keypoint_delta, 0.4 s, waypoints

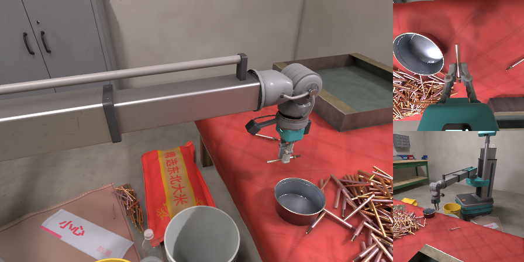R 202 426 503, 0 100 0, -22 0 98, 7. Camera 516, -2 56 83, 100 3 0

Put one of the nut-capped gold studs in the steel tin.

R515500412499501507502501494
